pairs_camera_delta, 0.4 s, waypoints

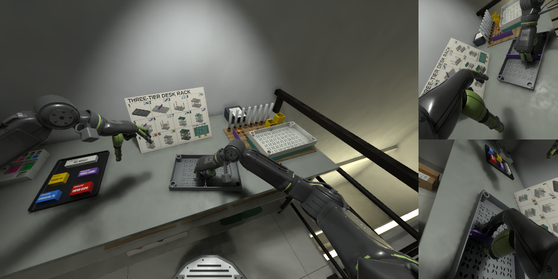R -19 172 632, -2 71 71, -99 -13 10, 19, tips 15 28 124, 24 61 126, 6 63 125, -10 41 57, -22 41 52. L -269 33 505, 0 73 68, -64 52 -56, 96, tips 15 12 123, 23 -106 124, 6 -106 125, -10 -40 66, -21 -39 60. Base. Head 0 43. Camera 594, 0 -73 -68

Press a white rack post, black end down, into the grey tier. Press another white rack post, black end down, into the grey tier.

R: position x=+0 y=+0 z=-1 grip=+5 thumb thumb_x=+0 thumb_y=-2 thumb_z=+0 index index_x=-1 index_y=+5 index_z=-1 middle middle_x=+0 middle_y=+3 middle_z=+0 ring ring_x=+0 ring_y=-1 ring_z=+6 little little_x=+1 little_y=-1 little_z=+6 | L: position x=+0 y=+0 z=+0 thumb thumb_x=+0 thumb_y=+0 thumb_z=+0 index index_x=-1 index_y=+0 index_z=+0 middle middle_x=+0 middle_y=+0 middle_z=+0 ring ring_x=+0 ring_y=+0 ring_z=+0 little little_x=+0 little_y=+0 little_z=+0 | base forward=+0 left=+0 turn_left=+0.0 | head pan=+0.1 tilt=+0.0
